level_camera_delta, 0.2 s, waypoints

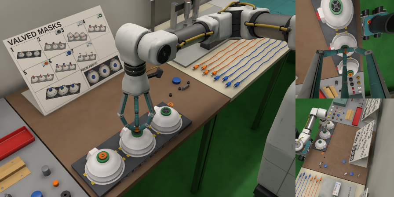R -34 627 569, 0 100 -8, 6 -8 -99, 10, tips 0 -8 199, 11 6 200, -12 7 200. Base. Camera 719, 0 67 74, 100 0 0

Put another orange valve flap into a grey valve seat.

R500507500500500500490t500510496i484491494m516491494 B500500500
